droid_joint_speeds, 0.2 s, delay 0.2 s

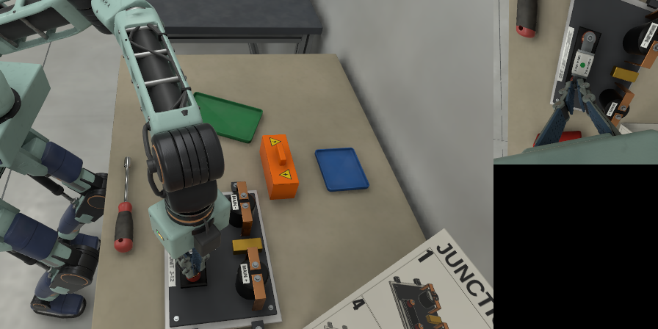R joints 1 63 -74 72 60 85 164, 519 -348 70, 0 0 -100, 78 63 0, 9. Torso joints 296. Camera 555 -620 674, 7 63 -77, 100 0 9

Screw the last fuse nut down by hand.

[0.00, 0.00, 0.00, 0.00, 0.00, 0.00, 0.01, 0.83, 0.000]
